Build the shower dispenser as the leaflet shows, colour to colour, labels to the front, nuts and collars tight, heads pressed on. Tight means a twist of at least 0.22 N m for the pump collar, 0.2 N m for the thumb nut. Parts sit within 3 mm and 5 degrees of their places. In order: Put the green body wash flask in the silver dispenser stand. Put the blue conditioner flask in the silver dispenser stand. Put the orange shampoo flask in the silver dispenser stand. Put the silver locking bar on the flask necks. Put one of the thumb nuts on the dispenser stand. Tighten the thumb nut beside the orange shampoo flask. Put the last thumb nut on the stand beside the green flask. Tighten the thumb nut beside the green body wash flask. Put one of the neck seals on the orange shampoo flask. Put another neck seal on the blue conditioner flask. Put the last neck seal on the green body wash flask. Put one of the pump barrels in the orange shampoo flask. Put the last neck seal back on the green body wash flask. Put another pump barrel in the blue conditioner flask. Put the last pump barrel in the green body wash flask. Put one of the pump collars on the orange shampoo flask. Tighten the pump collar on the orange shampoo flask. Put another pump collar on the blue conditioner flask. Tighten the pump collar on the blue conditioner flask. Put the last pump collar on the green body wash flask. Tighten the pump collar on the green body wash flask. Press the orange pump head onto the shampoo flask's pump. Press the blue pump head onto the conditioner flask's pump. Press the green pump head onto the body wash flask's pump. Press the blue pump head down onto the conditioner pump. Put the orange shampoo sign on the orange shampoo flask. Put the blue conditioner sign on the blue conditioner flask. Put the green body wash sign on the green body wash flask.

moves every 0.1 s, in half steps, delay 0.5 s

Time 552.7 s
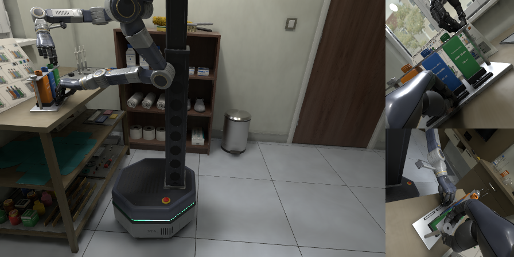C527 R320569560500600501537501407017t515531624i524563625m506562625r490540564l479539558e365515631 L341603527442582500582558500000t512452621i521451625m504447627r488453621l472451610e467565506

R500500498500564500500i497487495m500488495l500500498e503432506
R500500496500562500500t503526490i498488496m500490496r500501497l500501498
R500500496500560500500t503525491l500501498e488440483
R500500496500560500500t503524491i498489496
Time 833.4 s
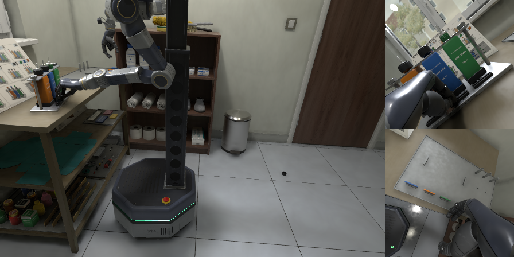C527 R373568638547587484418550527053t514513624i524581625m506581625r490540566l478539560e443499668 L342603527442582500582558500000t511452621i521453625m504447627r488453621l472451610e467566506

L533474414499498490500t505496499i499503499l500499500
L515484398498498484500t505495499m501506497
L503490397500500478500t505494498i499504498
L499492396501500476500t505493498
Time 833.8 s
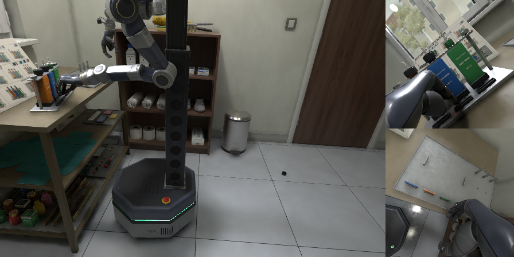C527 R373568638547587484418550527053t514513624i524581625m506581625r490540566l478539560e443499668 L346595527443582501582557500000t511453622i521453624m503447627r488451621l473449609e474562505

L501490393499498474500i500505498
L503490391499498472500t505491497i500505498m501508496r500501500
L502492389499500474500t505491496i499506497
L500494387499500474500t505492496i499505497m501508496
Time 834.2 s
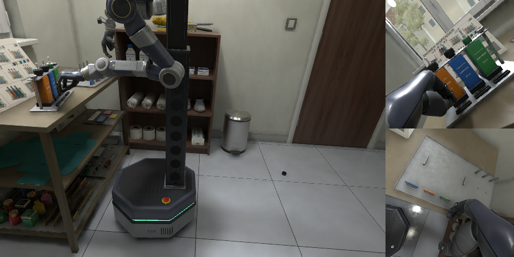C527 R374568638547587484418550528053t514513624i524581625m506581625r490540566l478539560e443499668 L352590508451587499587549501000t511452622i521453625m504447627r488450621l473447609e475563487

L498496388499498474500t505490495i499506497
L501496393499498476500t506488494i499507497m501509495
L504494401499498476500t506487494i499508497
L506496409499498476500t506486494m501510495r500501499
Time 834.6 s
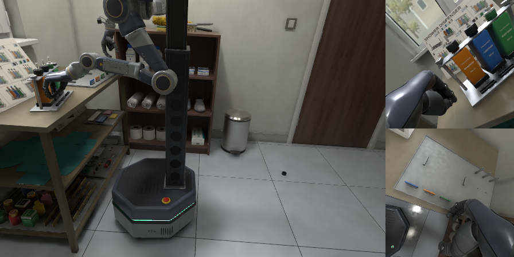C527 R373568638547587484418550528053t514513624i524581625m506581625r490540566l478539560e444499668 L353588485469595500595531501000t512451622i521453624m504447627r488451621l473447609e468567479

L506498409501498476500t506485493i499509496e322496547
L506496405501500476500t506484493
L504494405499500474500t505483491m500511494
L503496415497500474500t504490496i497504498m500509496r500499501
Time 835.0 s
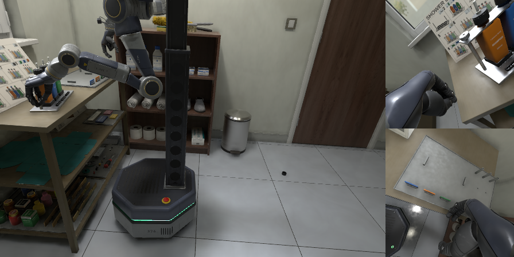C527 R373568638547587484418550528053t514513624i524581625m506581625r490540566l478539560e444499668 L354587461487599499599513501000t512451621i521454624m504446627r488451621l473447609e443576490

L503496433497498476500t503493497i496502499m501508496
L503498453498498480500
L503498474t505482490i497510494m501510494r500501499
Lt507479488i498513493m501512494
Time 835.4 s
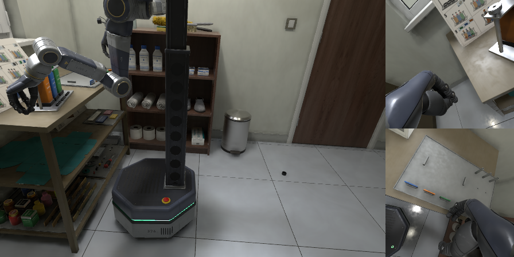C527 R373568638547587484418550528053t514513624i524581625m506581625r490540566l478539560e444498668 L355586442504600501600496501000t513450621i524456623m504446627r488452620l473447609e407572493

Lt507478487
L500500500500500500500i496508496
Lt505480488i497510495m501512494
R500498498
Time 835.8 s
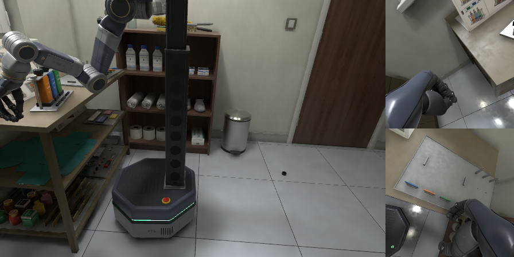C527 R373568638547587484418550528053t514513624i524581625m506581625r490540566l478539560e444498668 L355586430520598501598480502000t512450621i521454624m504447627r488451621l473447609e396567487

R490488497 Li496509495
R476476499498500504500 Li497511494
R456484499495498511500
R436498499494498517500
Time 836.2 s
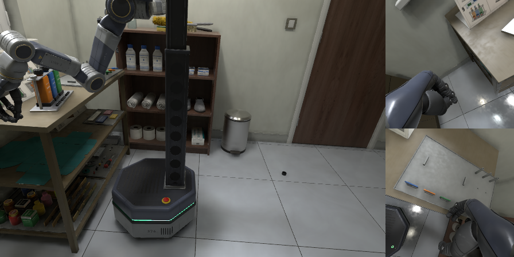C527 R373568638547587484418550528053t514513624i524581625m506581625r490540566l478539560e444498668 L356586429521598501598479502000t514448620i523456623m504447626r488453620l473447609e395567486

R417512499492498519500
R407518500490498521500e450534503
R405522500488498523500e450536499
R405522500488496523500
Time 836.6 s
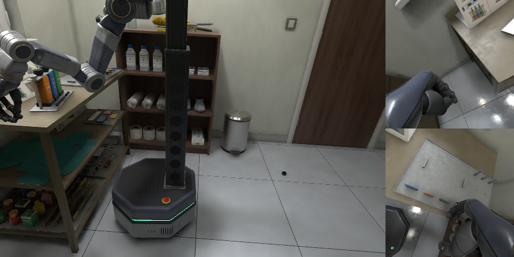C527 R369565638545588483417548527053t514513624i524581625m506581625r490540566l478539560e440499669 L355586428521598501598479502000t514448620i522456623m504447626r488453620l473447609e396567486

R403522498488496523500
R403522496488496521500
R403524498488494521500e446544486
R405524498486494522500e444540482
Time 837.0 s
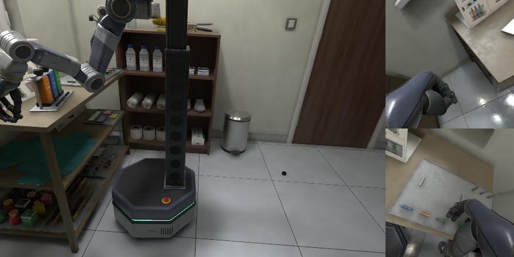C527 R350568638533592477410538522053t514513624i524581625m506581625r490540566l478539560e430507669 L355586429521598501598479502000t513448620i522456623m504447626r488453620l473447609e395567486

R407524498486494522500e443546476
R407524496486494524500e441548470
R409522497484494522500e438546464
R412520501484492522500e433540459
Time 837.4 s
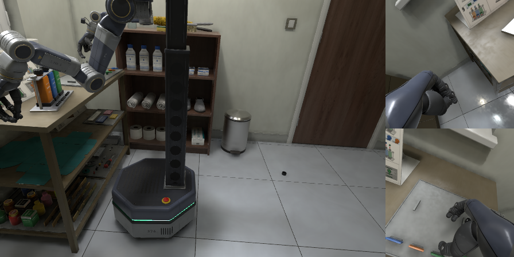C527 R327573637519593469404525516053t514513624i524581625m506581625r490540566l478539560e418517667 L355586429521598501598479502000t513448620i522456623m504447626r488453620l473447609e396567486

R420518502484492522500
R430516503484492520500
R448512503488492517500
R466508502489494513500
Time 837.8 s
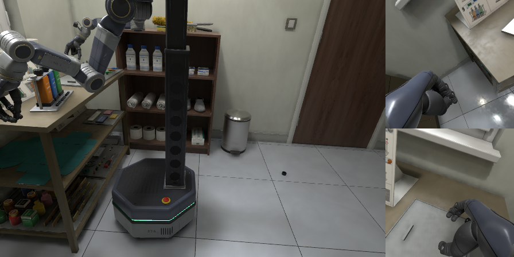C527 R306579636507591460401511509053t514513624i524581625m506581625r490540566l478539560e405527661 L355586429521598501598479502000t513448620i522456623m504447626r488453620l473447609e396567486

R484502500
R496498498498500504500
hold
hold
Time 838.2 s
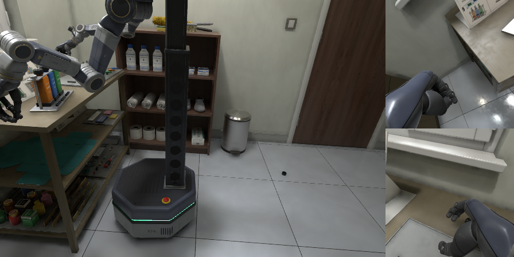C527 R288583636498586449400498501053t514513624i524581625m506581625r490540566l478539560e391533651 L355586429521598501598479502000t513448620i522456623m504447626r488453620l473447609e396567486

hold
hold
hold
R504498500
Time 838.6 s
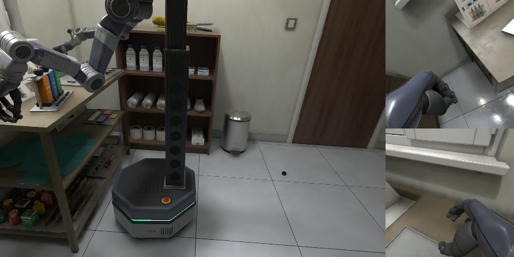C527 R285584636494583445400493499053t514513624i524581625m506581625r490540566l478539560e388534648 L355586428521598501598479502000t513448620i522456623m504447626r488453620l473447609e396567486

hold
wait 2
B498500500
B492500500
B483500500
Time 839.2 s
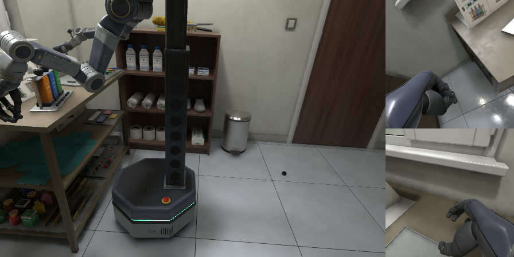C527 R285584636494584445400493500053t514513624i524581625m506581625r490540566l478539560e389534648 L355586428521598501598479502000t513448620i522456623m504447626r488453620l473447609e396567486

B473500500
B463500500
R508494499 B455500500
B449500500
B443500499
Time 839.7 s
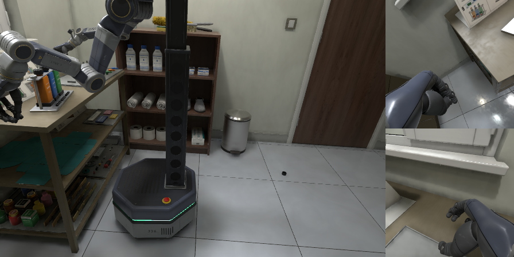C527 R286584636495584445400493500053t514513624i524581625m506581625r490540566l478539560e392534649 L357586429521598501598479502000t513448620i522456623m504447626r488453620l473447609e399567486

B438500499
B435500500
B433500500
B433500500
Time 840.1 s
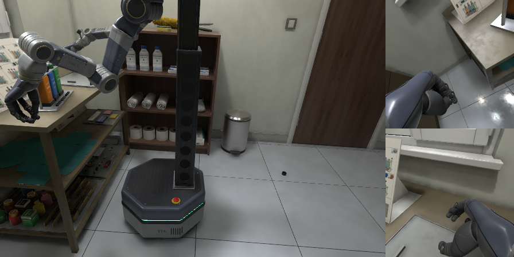C527 R305584637494584445400493500053t514513624i524581625m506581625r490540566l478539560e412534649 L375586429521598501598479502000t513448620i522456623m504447626r488453620l473447609e418567487

B434500500
B436500499
B439500499
B444500500
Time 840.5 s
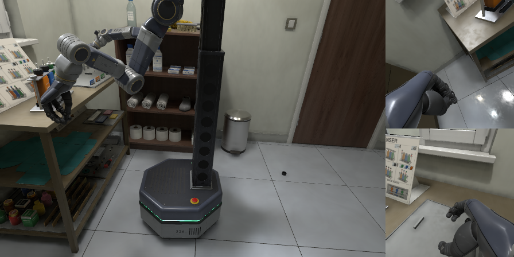C527 R332584638494583445400493500053t514513624i524581625m506581625r490540566l478539560e440534650 L403586430521598501598479502000t513448620i522456623m504447626r488453620l473447609e447567488

B450500500
B458500500
B466500500
B475500500
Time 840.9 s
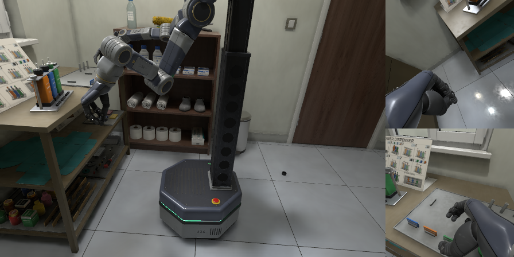C527 R362584639494584445400493500053t514513624i524581625m506581625r490540566l478539560e468534651 L431586431521598501598479502000t513448620i522456623m504447626r488453620l473447609e475567488

B485500500
hold
hold
hold
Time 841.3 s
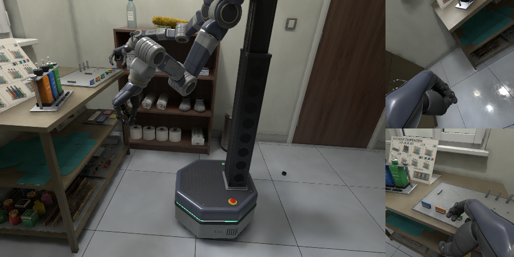C527 R383583639494583445400493500053t514513624i524581625m506581625r490540566l478539560e487534651 L453586431520598501598480502000t513448620i522456623m504447626r488453620l473447609e494567489

hold
hold
hold
hold
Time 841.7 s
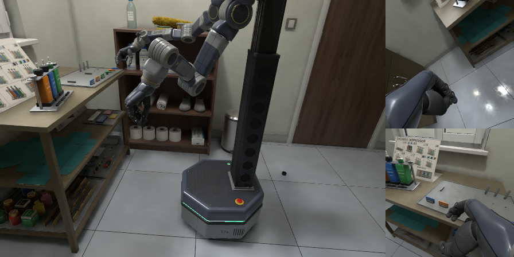C527 R388583639494583445400493500053t514513624i524581625m506581625r490540566l478539560e491534651 L458586431521598501598479502000t513448620i522456623m504447626r488453620l473447609e498567489

hold
hold
hold
R513500493508496503500
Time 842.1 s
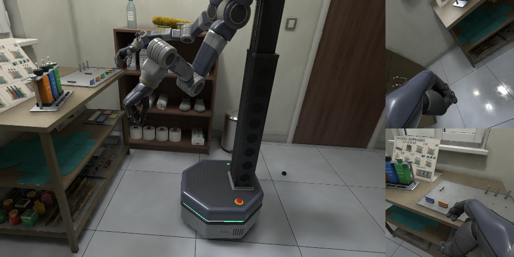C527 R388583640494584445400493500053t514513624i524581625m506581625r490540566l478539560e492534651 L458586431521598501598479502000t513448620i522456623m504447626r488453620l473447609e498567489

R523504488517492506500
R529506485523490510500
R532508481529488511500
R538510476532488513500
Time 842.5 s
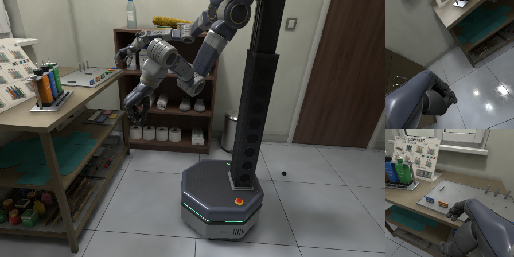C527 R388584639494584445400493500053t514513624i524581625m506581625r490540566l478539560e491534651 L458586431521598501598479502000t513448620i522456623m504447626r488453620l473447609e498567489

R543514473530488513500
R545518469528488513500e550510515
R547524467528488515500e547512511
R547530467528488517500e549518505
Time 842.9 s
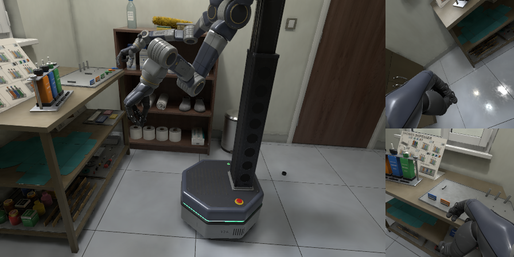C527 R392585637492590457401488492053t514513624i524581625m506581625r490540566l478539560e500536655 L458586431521598501598479502000t513448620i522456623m504447626r488453620l473447609e498567489

R545536467526488517500
R539542468526490517500
R533548468526492517500
R527550471524492520500
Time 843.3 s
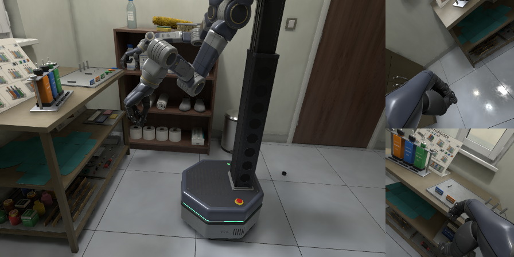C527 R401589632486596478404481480053t514513624i524581625m506581625r490540566l478539560e512539658 L458586431521598501598479502000t513448620i522456623m504447626r488453620l473447609e498567489

R525552471524492520500
R523554473522492522500
R522554476522492522500
R520556478522494522500
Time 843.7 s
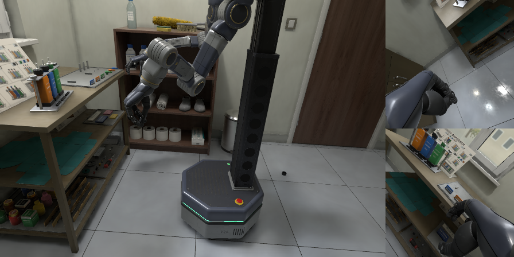C527 R409598626473596496409474468053t514513624i524581625m506581625r490540566l478539560e522546656 L458586431521598501598479502000t513448620i522456623m504447626r488453620l473447609e498567489

R518556476520494522500
R518556478521494524500
R518552480519496524500
R516546482517496524500
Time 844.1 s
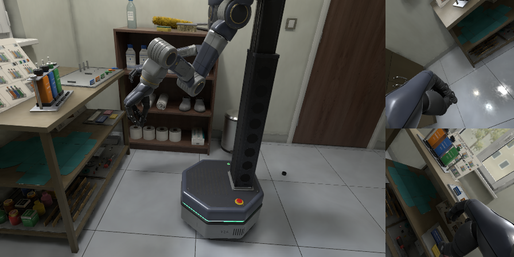C527 R414610620458590511416466457053t514513624i524581625m506581625r490540566l478539560e531558646 L458586431521598501598479502000t513448620i522456623m504447626r488453620l473447609e498567489

R512540485517496524500
R511536487515498525500
R511530489515498525500
R509522491512498523500
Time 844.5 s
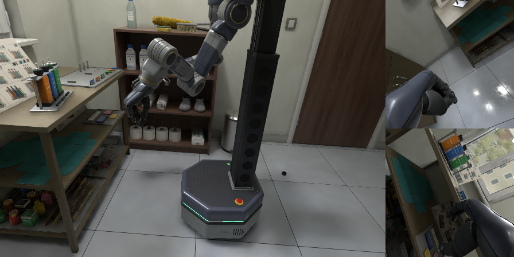C527 R417622616442578522425460448053t514513624i524581625m506581625r490540566l478539560e538567633 L458586431521598501598479502000t513448620i522456623m504447626r488453620l473447609e498567489

R507516493508498517500
R506508495505500510500
hold
R502500502
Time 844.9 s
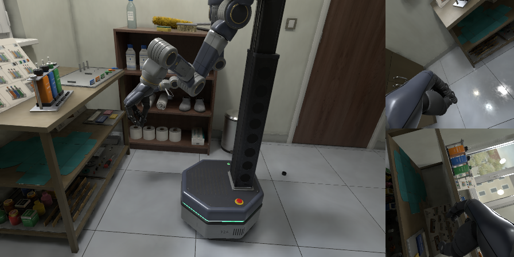C527 R419630613428563530435453441053t514513624i524581625m506581625r490540566l478539560e538571625 L458586431521598501598479502000t513448620i522456623m504447626r488453620l473447609e498567489

hold
hold
R502502500 L502502500
R502508500e498510502 L502510500e500510500
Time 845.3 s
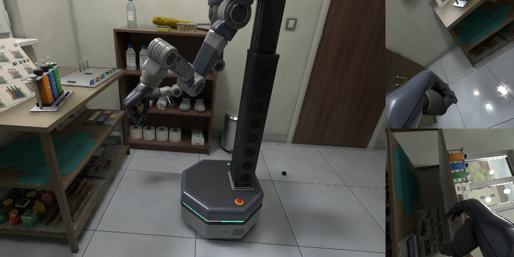C527 R420633611422553532440450437053t514513624i524581625m506581625r490540566l478539560e537572621 L458586431521598501598479502000t513448620i522456623m504447626r488453620l473447609e498567489

R502516500e498520502 L502518500e498520500
R500524500e500528502 L502524502e498526500
R500530500e498532500 L502528502e498532500
R502536500e500538500 L502536500e500538500
R502542502e498540498 L502542500e502542500
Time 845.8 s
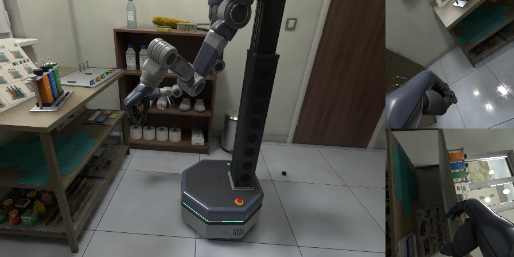C527 R420633612422553533440450437053t514513624i524581625m506581625r490540566l478539560e537573622 L458586431521598501598479502000t513448620i522456623m504447626r488453620l473447609e498567489

R502548500e494542497 L502548500e504542502
R502548500e492542497 L500548500e504542502
R500540500e496540500 L500542502e502540500
R500536500e500540502 L502538502e500540500
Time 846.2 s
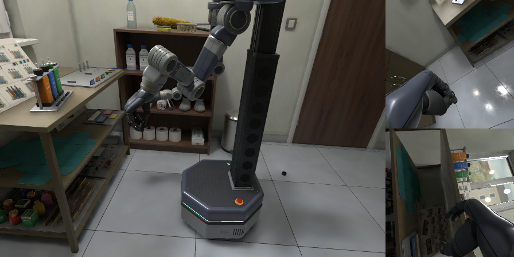C527 R420640611422553533440450437053t514513624i524581625m506581625r490540566l478539560e537580622 L458593431521598501598479502000t513448620i522456623m504447626r488453620l473447609e498575489

R502540500e498542500 L502540500e500540500
R502542500e498542498 L502542500e500540500
R502538500e500540500 L502538500e498540500
R502538500e500540500 L502538500e498540500
